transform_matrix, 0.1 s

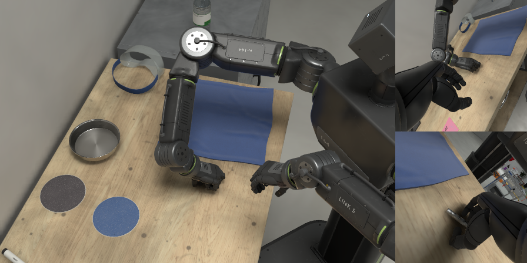R 390 -202 -3, 0 0 -100, -93 36 0, 15, tips 14 20 90, 14 58 90, 5 36 62, -9 34 55, -18 32 50. L 339 0 201, 0 0 -100, -34 94 0, 24, tips 13 -21 104, 18 -58 105, 3 -58 105, -10 -58 102, -23 -60 92. Camera 817 493 1175, -32 -57 -76, -87 49 0
right matrix: -0.361 -0.933 0.000 0.390 -0.933 0.361 -0.005 -0.202 0.004 -0.002 -1.000 -0.003; gripper: 0.015; thumb: 0.014 0.020 0.090; index: 0.014 0.058 0.090; middle: 0.005 0.036 0.062; ring: -0.009 0.034 0.055; little: -0.018 0.032 0.050
left matrix: -0.940 -0.342 0.000 0.339 -0.342 0.940 -0.003 0.000 0.001 -0.003 -1.000 0.201; gripper: 0.024; thumb: 0.013 -0.021 0.104; index: 0.018 -0.058 0.105; middle: 0.003 -0.058 0.105; ring: -0.010 -0.058 0.102; little: -0.023 -0.060 0.092

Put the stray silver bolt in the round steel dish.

right matrix: -0.363 -0.932 0.000 0.390 -0.932 0.363 -0.005 -0.202 0.004 -0.002 -1.000 -0.005; gripper: 0.014; thumb: 0.014 0.022 0.090; index: 0.014 0.056 0.091; middle: 0.005 0.037 0.062; little: -0.017 0.033 0.050
left matrix: -0.940 -0.342 -0.001 0.340 -0.342 0.940 -0.002 0.000 0.001 -0.002 -1.000 0.201; gripper: 0.023; thumb: 0.013 -0.021 0.105; index: 0.018 -0.057 0.106; middle: 0.003 -0.057 0.105; ring: -0.010 -0.059 0.102
